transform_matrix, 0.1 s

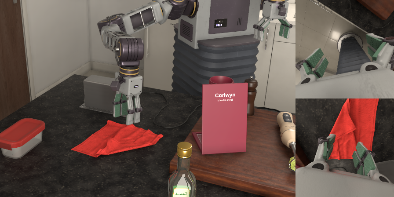R 558 -672 101, 2 -7 -100, -96 -28 0, 61. L 430 -6 270, 0 0 -100, 0 -100 0, 112. Camera 1790 -1124 761, -84 36 -41, 39 92 2
right matrix: 0.281 -0.960 0.020 0.558 -0.957 -0.282 -0.065 -0.672 0.068 -0.001 -0.998 0.101; gripper: 0.061
left matrix: 1.000 0.000 -0.002 0.430 0.000 -1.000 0.002 -0.006 -0.002 -0.002 -1.000 0.270; gripper: 0.112

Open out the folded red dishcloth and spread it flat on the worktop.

right matrix: 0.145 -0.989 0.015 0.561 -0.988 -0.145 -0.056 -0.676 0.057 -0.007 -0.998 0.094; gripper: 0.050
left matrix: 1.000 0.001 -0.001 0.430 0.001 -1.000 0.001 -0.007 -0.001 -0.001 -1.000 0.270
